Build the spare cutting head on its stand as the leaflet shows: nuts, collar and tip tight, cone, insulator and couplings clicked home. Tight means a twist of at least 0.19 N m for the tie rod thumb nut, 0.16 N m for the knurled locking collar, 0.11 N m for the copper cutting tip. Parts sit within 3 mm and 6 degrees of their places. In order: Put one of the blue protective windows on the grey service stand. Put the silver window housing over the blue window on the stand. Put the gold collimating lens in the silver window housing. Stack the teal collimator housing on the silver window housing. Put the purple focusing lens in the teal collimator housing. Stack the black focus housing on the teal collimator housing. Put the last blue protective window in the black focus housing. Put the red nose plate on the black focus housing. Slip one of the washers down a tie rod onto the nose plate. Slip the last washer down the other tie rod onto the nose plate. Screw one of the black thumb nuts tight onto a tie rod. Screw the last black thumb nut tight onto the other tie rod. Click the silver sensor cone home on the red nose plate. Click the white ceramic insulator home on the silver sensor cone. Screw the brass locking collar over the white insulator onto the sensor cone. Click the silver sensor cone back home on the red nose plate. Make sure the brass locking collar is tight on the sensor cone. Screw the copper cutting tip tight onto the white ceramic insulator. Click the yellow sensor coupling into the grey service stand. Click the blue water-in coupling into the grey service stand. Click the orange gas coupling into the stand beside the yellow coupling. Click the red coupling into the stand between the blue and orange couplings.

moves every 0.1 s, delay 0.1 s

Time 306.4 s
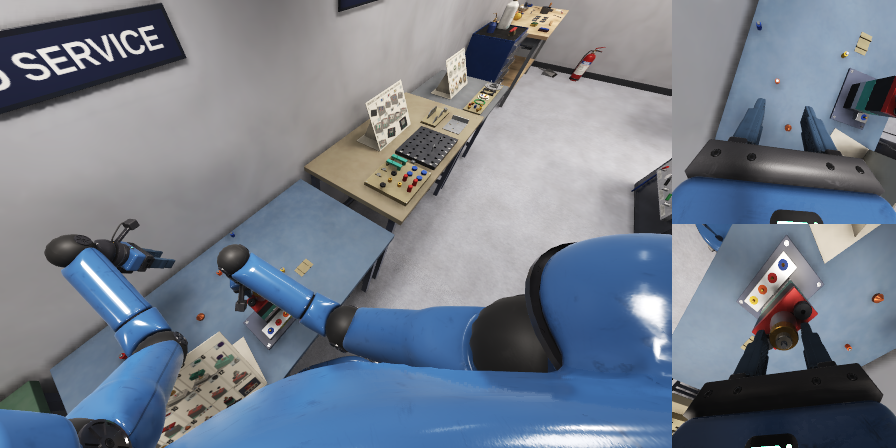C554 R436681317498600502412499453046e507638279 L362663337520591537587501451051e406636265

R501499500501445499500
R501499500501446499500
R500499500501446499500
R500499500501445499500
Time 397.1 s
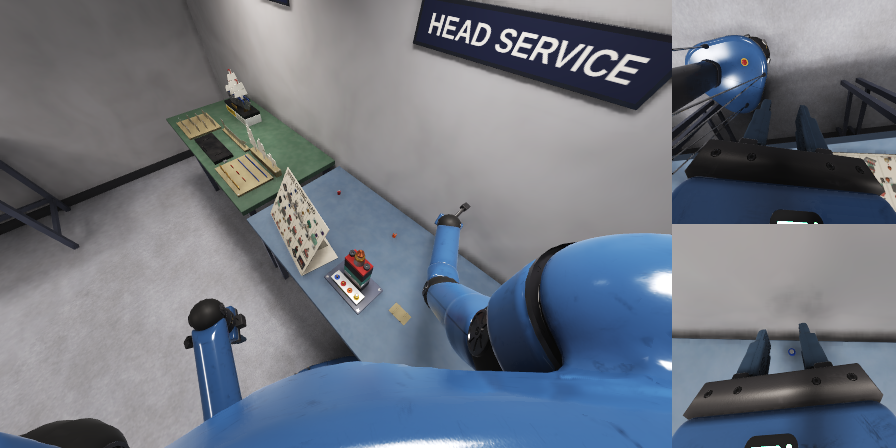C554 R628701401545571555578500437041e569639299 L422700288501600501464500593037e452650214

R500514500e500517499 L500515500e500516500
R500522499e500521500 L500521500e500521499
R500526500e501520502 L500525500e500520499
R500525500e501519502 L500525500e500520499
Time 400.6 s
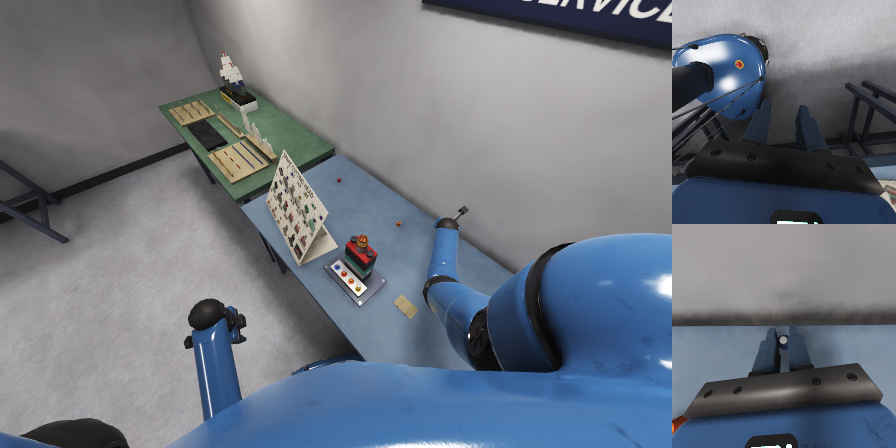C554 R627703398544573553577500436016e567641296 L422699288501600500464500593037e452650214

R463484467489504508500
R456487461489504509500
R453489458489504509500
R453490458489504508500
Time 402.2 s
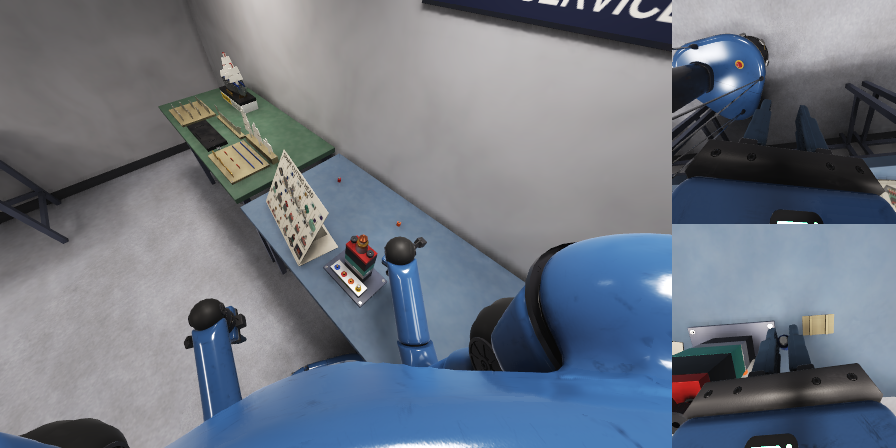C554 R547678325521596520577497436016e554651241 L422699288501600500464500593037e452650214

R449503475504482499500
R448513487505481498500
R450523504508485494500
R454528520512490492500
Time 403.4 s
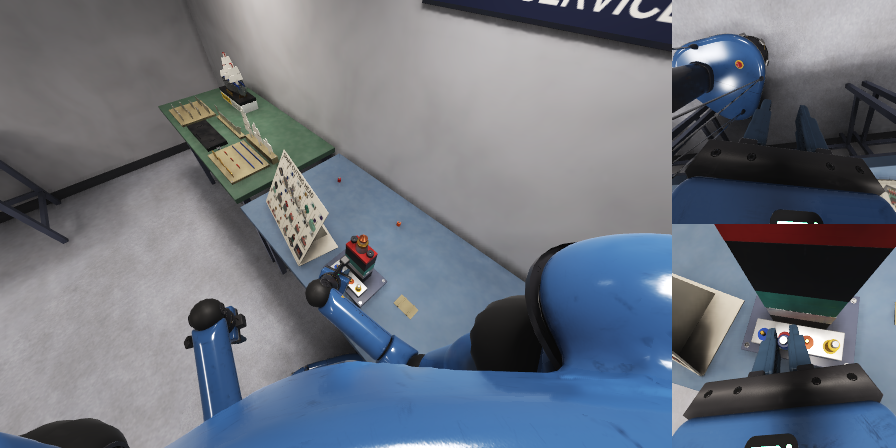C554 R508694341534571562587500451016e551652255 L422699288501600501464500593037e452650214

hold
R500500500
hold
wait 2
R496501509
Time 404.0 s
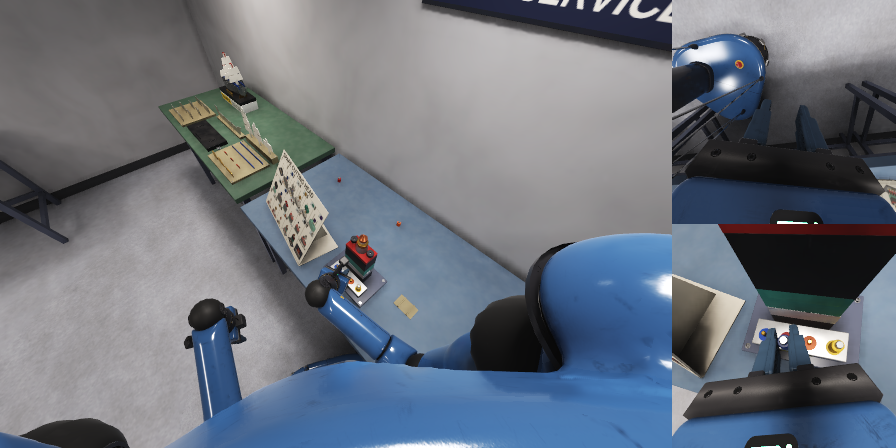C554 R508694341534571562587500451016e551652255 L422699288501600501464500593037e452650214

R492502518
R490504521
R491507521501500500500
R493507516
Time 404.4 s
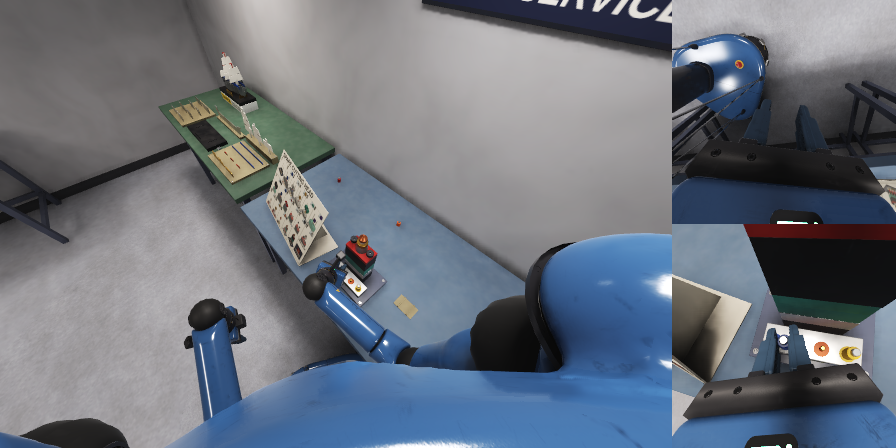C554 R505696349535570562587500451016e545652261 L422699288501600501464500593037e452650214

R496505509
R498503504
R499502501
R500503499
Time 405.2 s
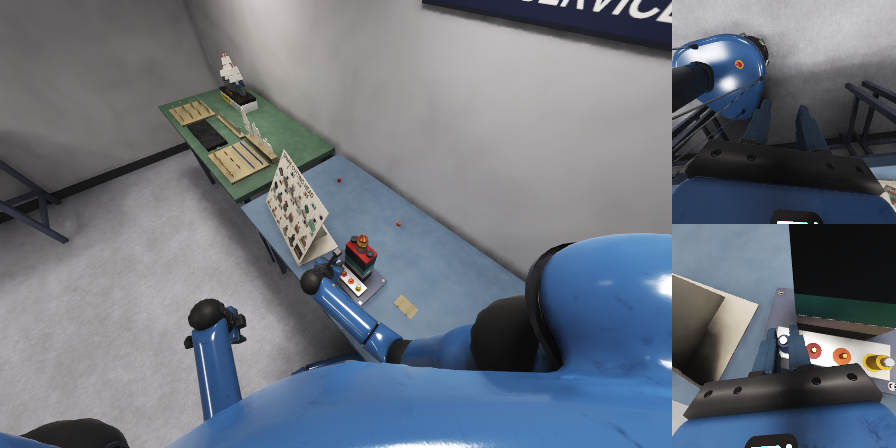C554 R504700353535570562587500451016e543652263 L422699288501600501464500593037e452650214

hold
hold
R500504501
R500506500
R500508500
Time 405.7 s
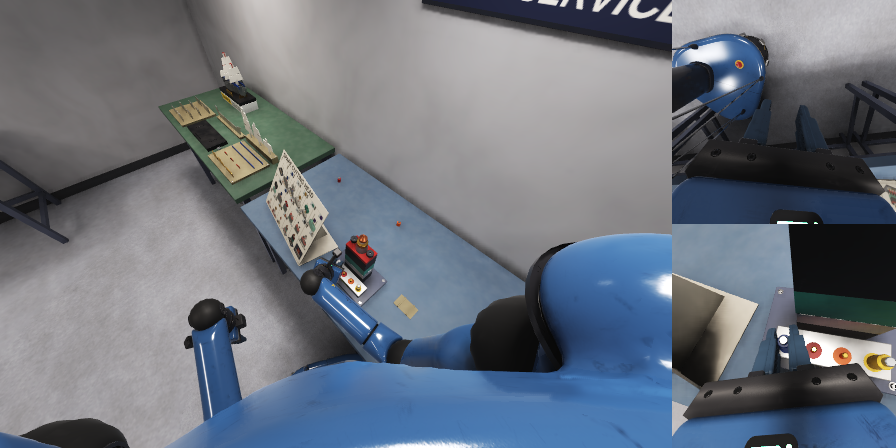C553 R503701353535570563587500451016e542652263 L422699288501600501464500593037e452650215

R500508501
R500510501
R501511501 L500500501
hold
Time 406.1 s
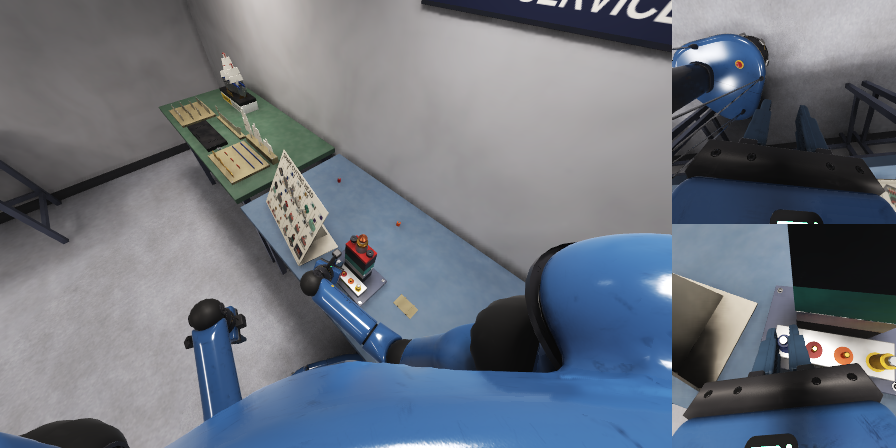C553 R503702353535569563587501451017e542652264 L422699289501600501464500593037e452650215

hold
R500503500
R500500500
R500499500
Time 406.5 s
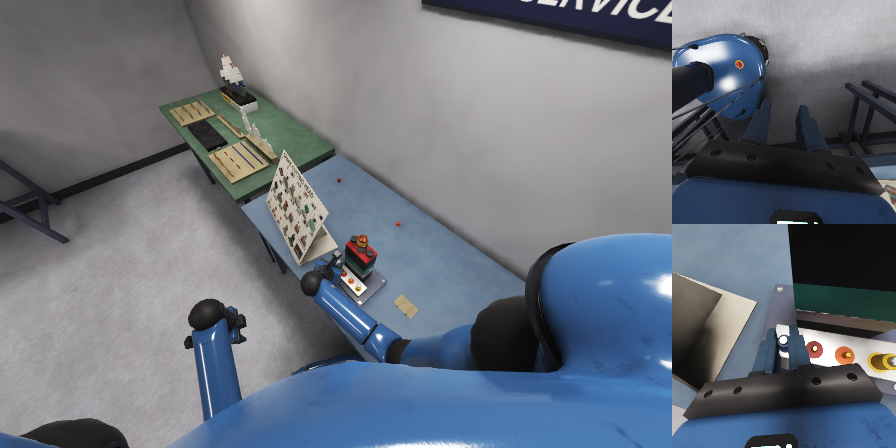C554 R503702352535570563587500451016e542652263 L422699288501600501464500593037e452650214

R500498500
hold
hold
hold
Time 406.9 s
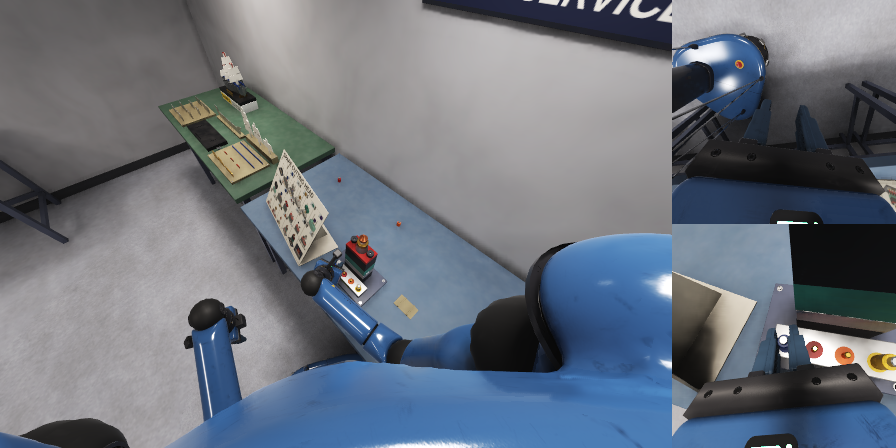C554 R504702352534570562587500451016e543652263 L422699288501600500464500593037e452650214

R500502500
R500505500
hold
hold
R501504500
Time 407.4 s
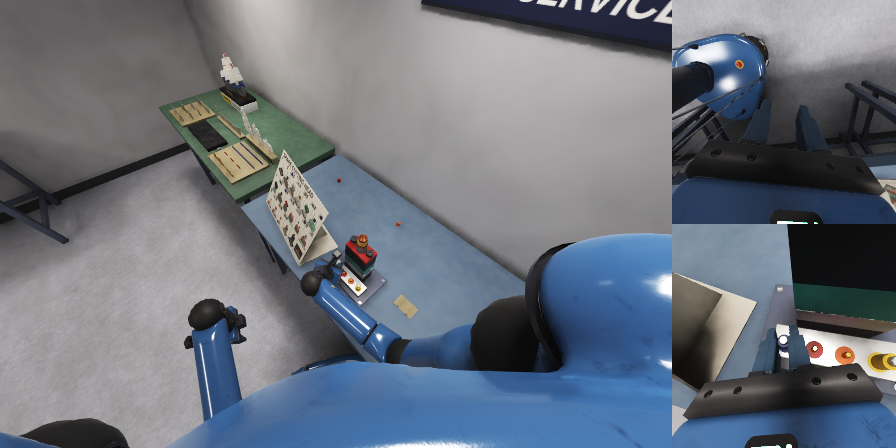C553 R503702353535569563587501451016e542652264 L422699289501600501464500593037e452650215

R501503500499500500510
R500502500
hold
hold
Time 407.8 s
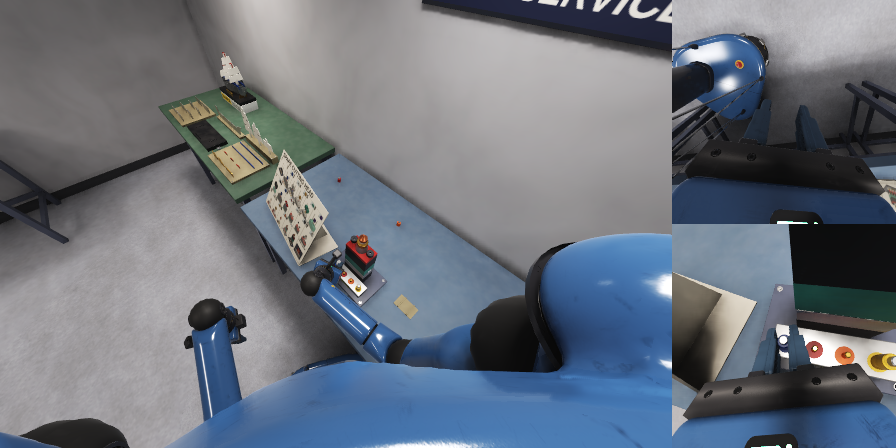C554 R503702353535570563587500451025e542652263 L422699288501600501464500593037e452650214

hold
hold
R501500500
hold
hold
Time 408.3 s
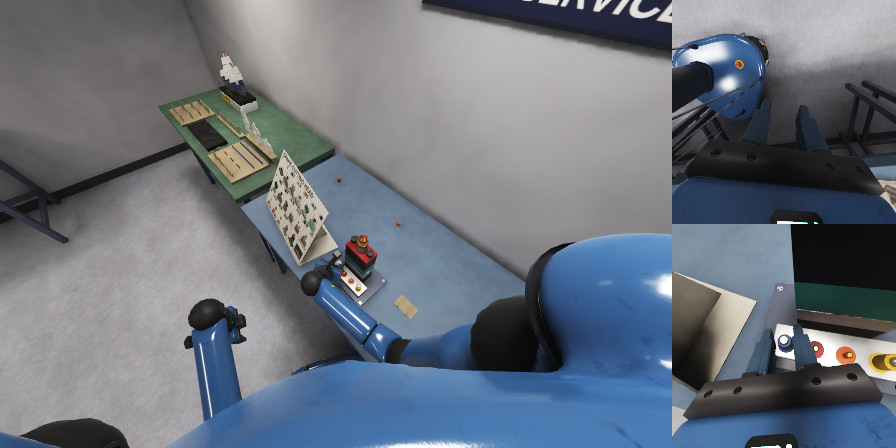C554 R504703353535570563587500451026e542652263 L422699288501600501464500593037e452650214

hold
R497495495
R495489491
R492481488499500501500
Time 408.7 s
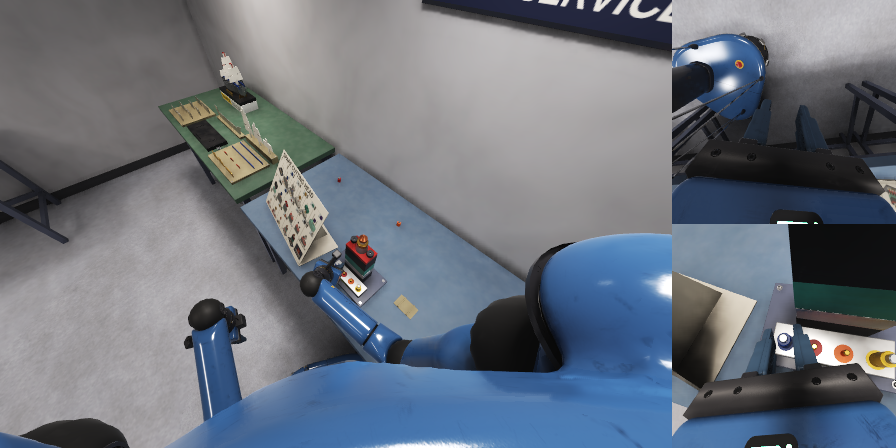C554 R503700351535570563587500451026e543652262 L422699288501600500464500593037e452650214

R490472486499500503500
R489459491497499508500
R488449498495497513500
R490443506496496515500
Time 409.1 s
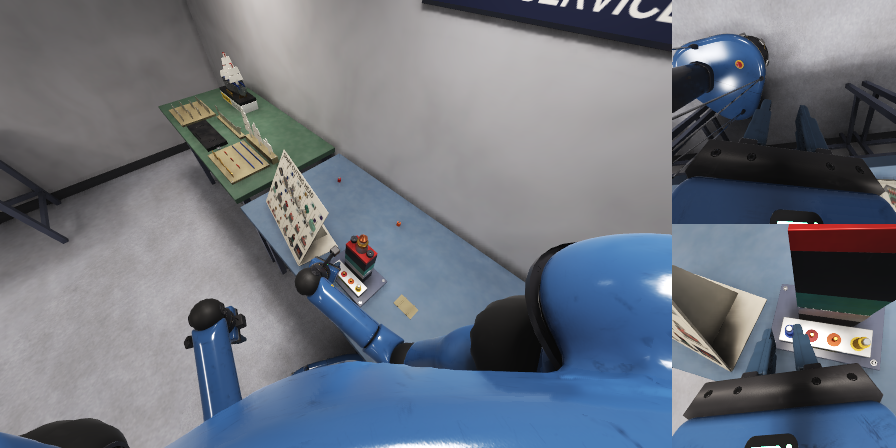C554 R498683347524576560588509453026e544652261 L422699288501600501464500593037e452650214

R494440511497494515500
R501441517499492513500
R510444522502492510505
R520451530504493506500
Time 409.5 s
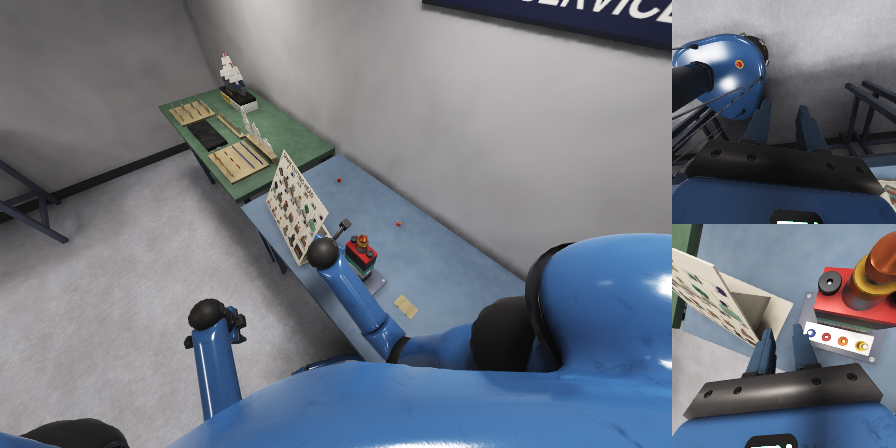C554 R498657354502580560589526463026e542651266 L423699288501600501464500593037e452650214

R530462537504494502510
R538477542504496498500
R544490543503498494510
R547503542502500493500
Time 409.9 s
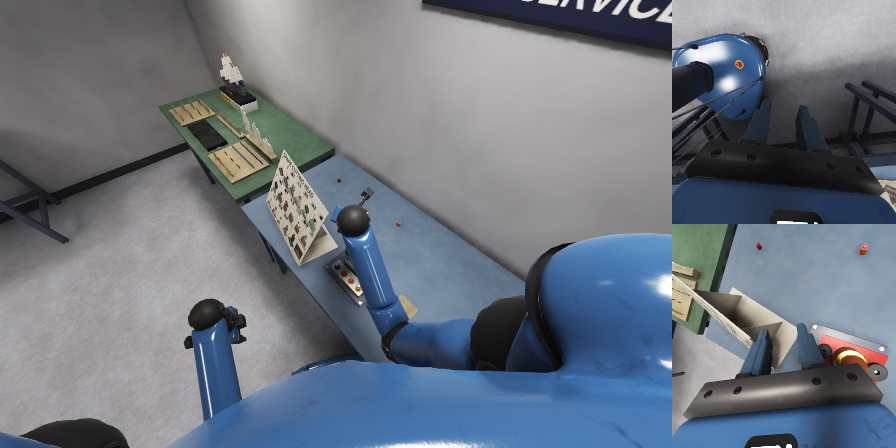C554 R514646371499577564592526471040e541650276 L422699288501600501464500593037e452650214

R548513540501502493500
R548520537500502492500
R548525534499502492500
R548529531499503493500
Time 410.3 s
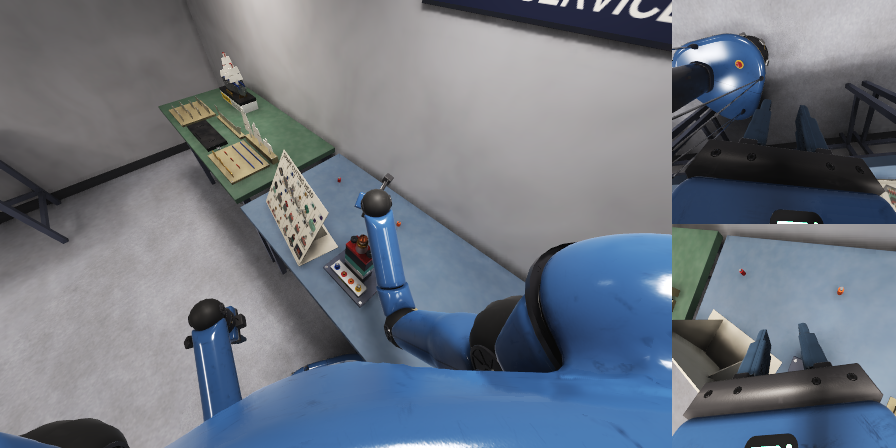C554 R538655390510577563594514468040e544648283 L422699288501600501464500593037e452650214

R548533529499503494500
R546537526499502494500
R545540523500501494500
R543542522501501495500
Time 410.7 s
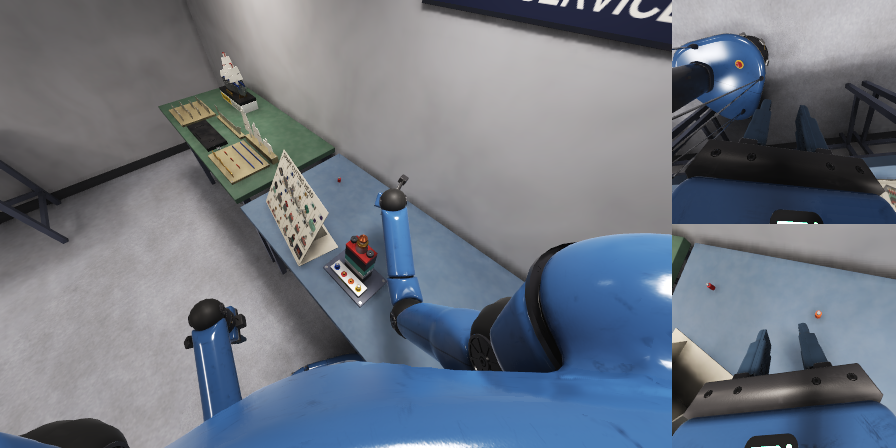C554 R557669400517577562594507466040e549647287 L422699288501600501464500593037e452650214

R541543520502501495500
R535544518502500495500
R529544516503499495500
R520540512503499496500
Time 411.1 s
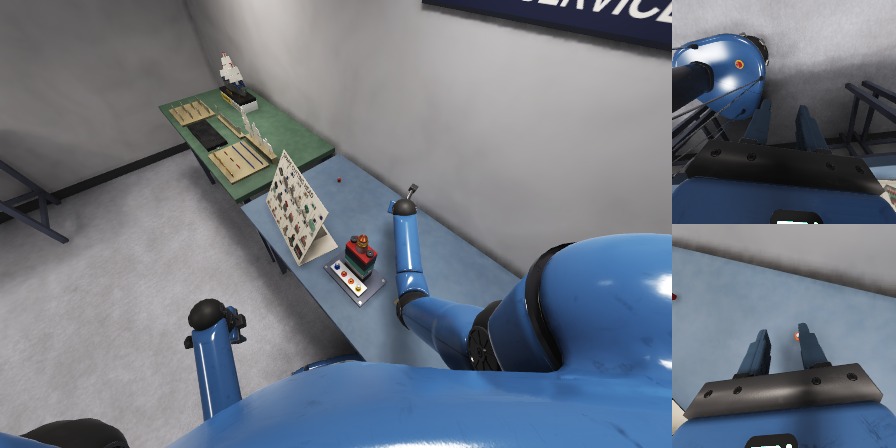C554 R573688409522573564594501466040e553645291 L422699288501600501464500593037e452650214

R511535507503499498500
R505525504
R501518501501500499500
R499510500
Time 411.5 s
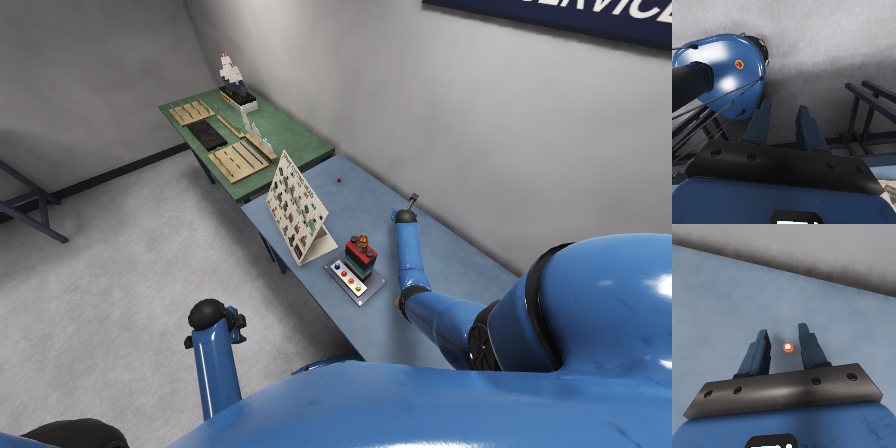C554 R577699411523571567594500467040e554644294 L422699288501600501464500593037e452650214

R498504499
hold
R499501500
hold
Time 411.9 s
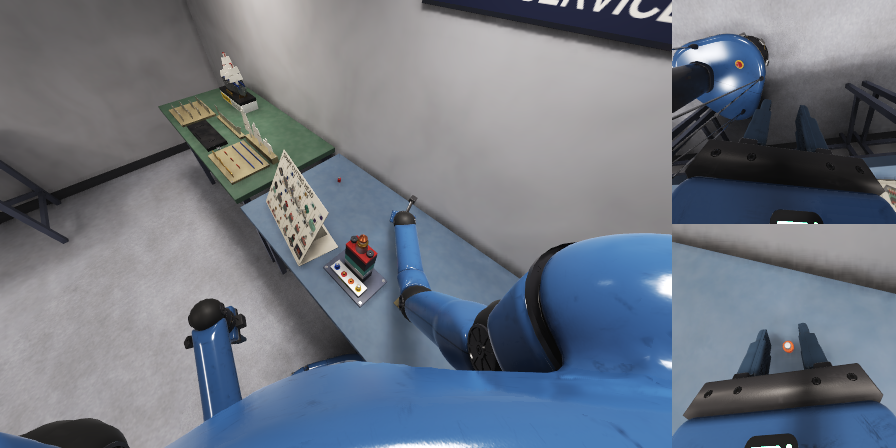C554 R576701411523571567594500467040e554644294 L422699288501600501464500593037e452650214

R500500500
R500501500
R500509499
R500517499
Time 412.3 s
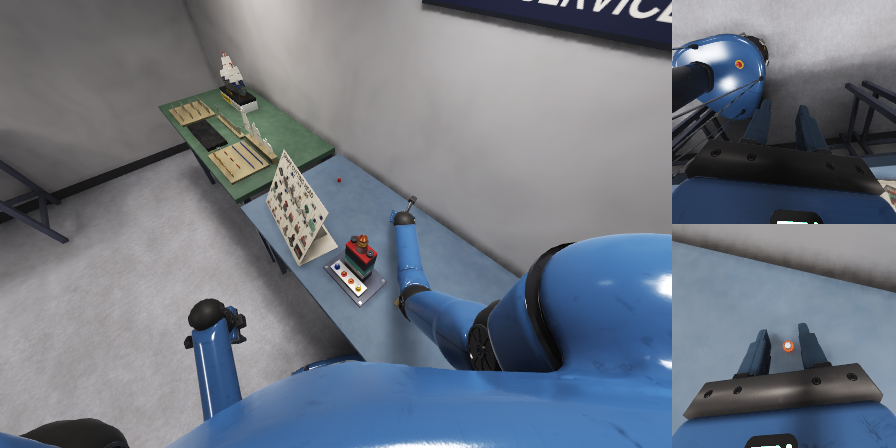C554 R576702411523571567594500467040e554644294 L422699288501600501464500593037e452650214

R501520499
R500518500500499500460
R500512499
R500506499
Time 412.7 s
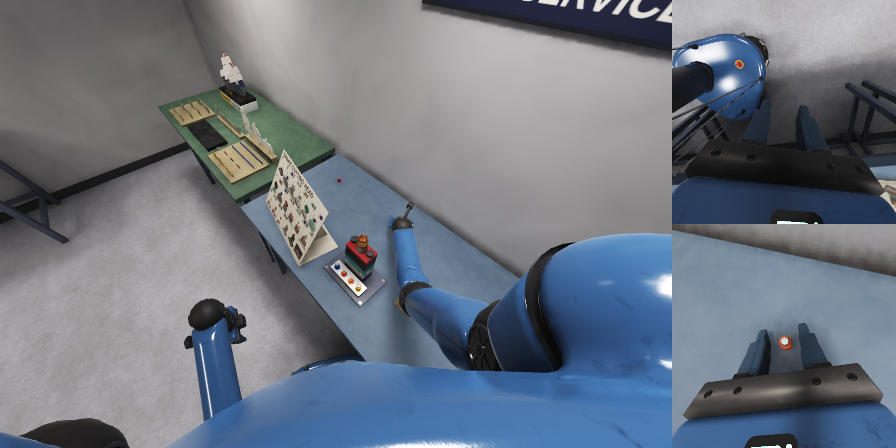C554 R576710411523571567595500468040e554643296 L422699288501600500464500593037e452650214

R500502500
hold
hold
hold
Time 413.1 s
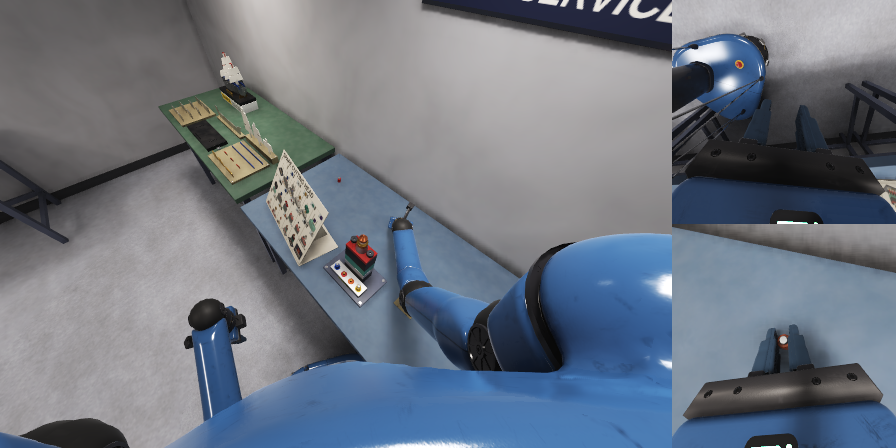C554 R576711411523571567595500468016e554643297 L422699288501600501464500593037e452650214

hold
R500493500
R499485499
R496476498500501501500
R491469497499501503500
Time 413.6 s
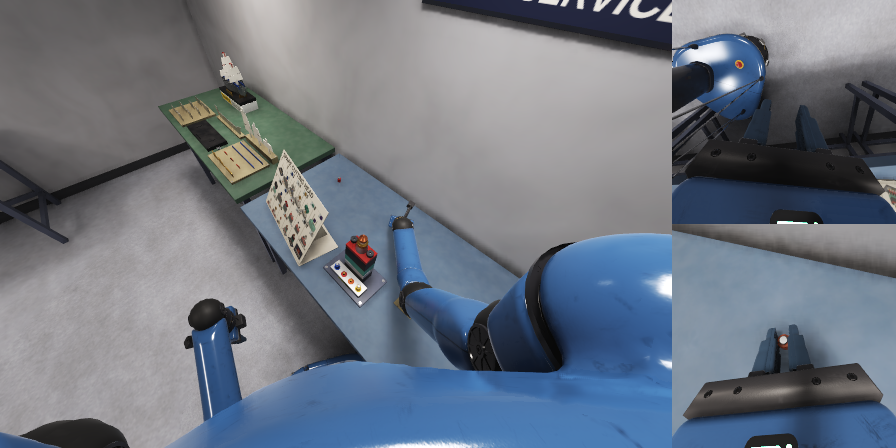C554 R576706411523571567595500468016e554644294 L422699288501600500464500593037e452650214

R481461495498501506500
R471456491497502508500
R465454487496501509500
R461455483496500509500
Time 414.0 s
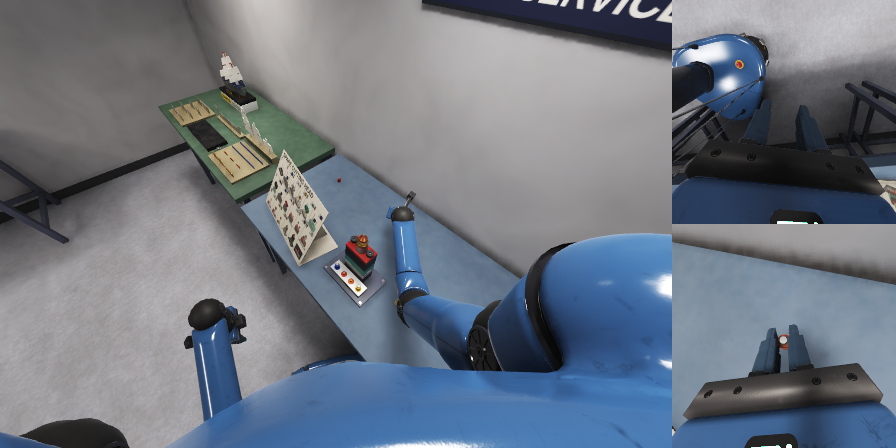C554 R564686407516576563593509465016e551646290 L422699288501600500464500593037e452650214

R459458480496499508500
R459460477496499507500
R459462474496499507500
R460463471496499506500
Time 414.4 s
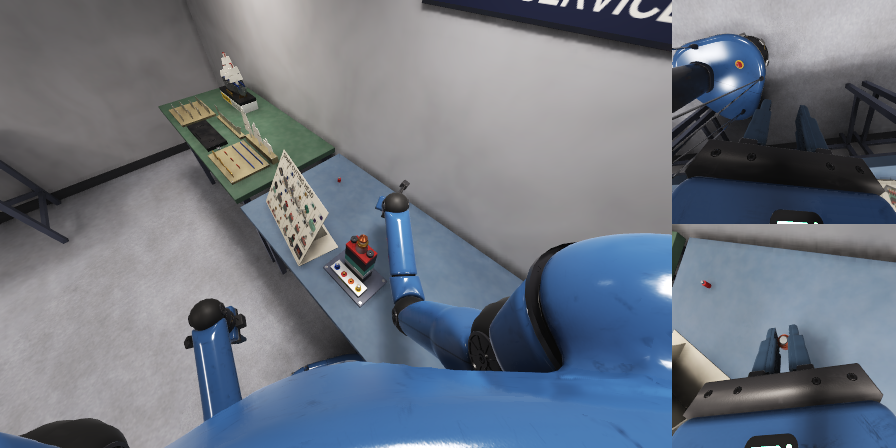C554 R548670398508580560592517466016e548647286 L422699288501600500464500593037e452650214

R460465469496499504500
R460467466497499503500
R460471464498500503500
R459474462
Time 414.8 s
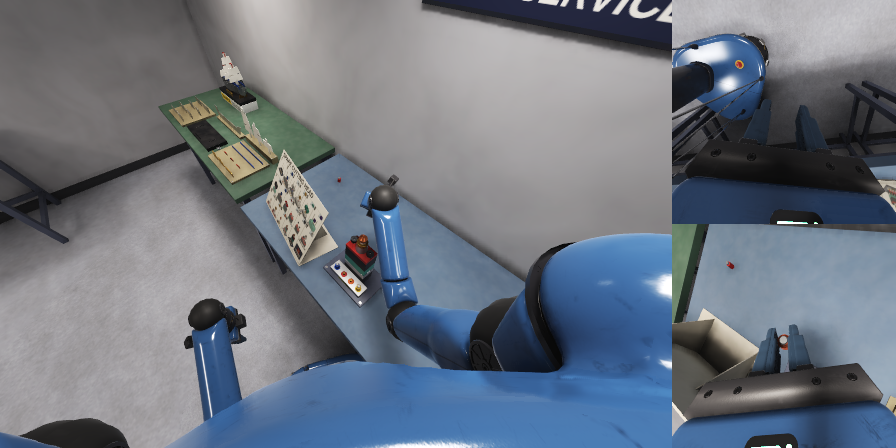C554 R531654384502582557592521466016e543648283 L422699288501600500464500593037e452650214

R458481460500501501500
R458490459502501500500
R459503460503501499500
R462517460502502497500
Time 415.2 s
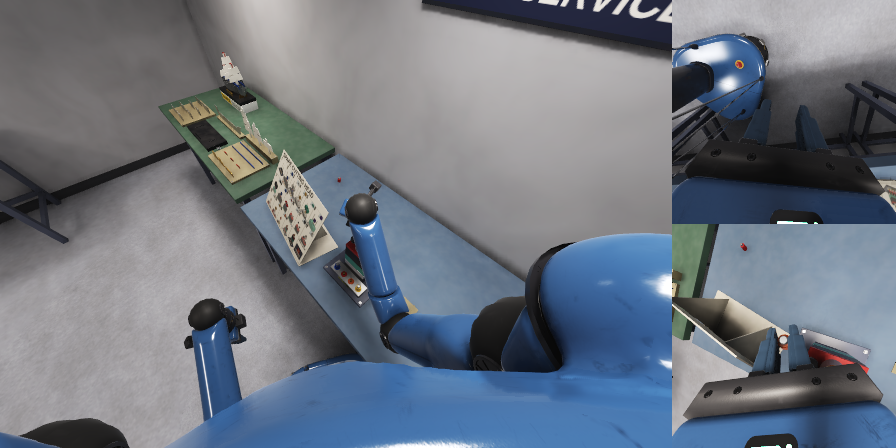C554 R512648366502581559591523466016e540650274 L422699288501600500464500593037e452650214

R469531463501503496500
R478542466501504495500
R490550471500506494500
R500554476499509492500
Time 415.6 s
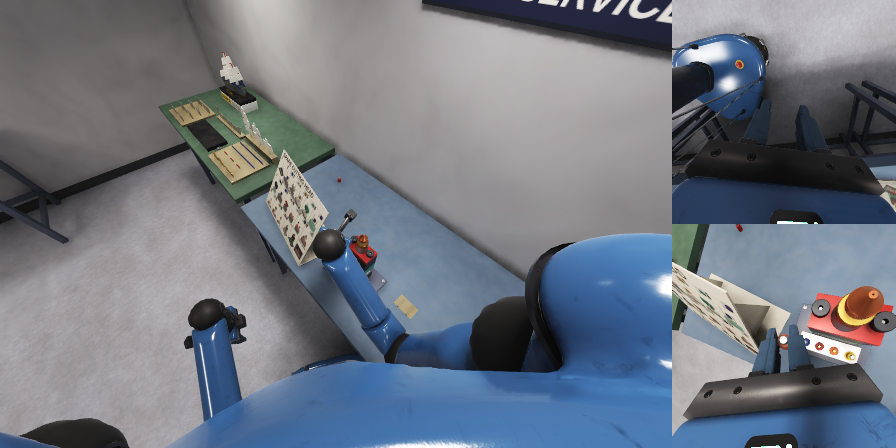C554 R500663350512579560590517461016e544652263 L423699288501600500464500593037e452650214

R509553482500512491500
R515549488501513490500
R517541494502512490500
R516531499503511492500
